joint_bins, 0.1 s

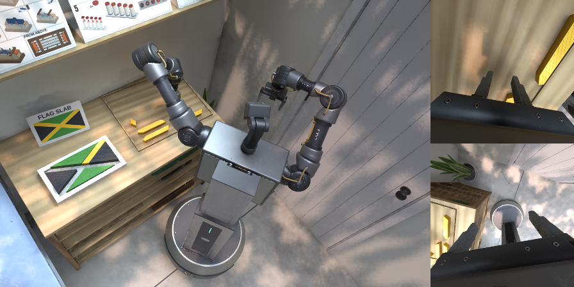R joints 139 3 -113 99 -62 45 -172, 456 -25 274, 0 0 -100, 0 -100 0, 110. L joints -22 132 -8 128 -41 11 -67, 352 486 81, 0 0 -100, -44 -90 0, 40. Torso joints 680. Base. Camera -751 62 1574, 54 5 -84, 35 -92 17

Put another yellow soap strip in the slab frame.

128 128 128 128 128 128 128 255 117 130 147 135 123 122 141 94 129 128 128 128
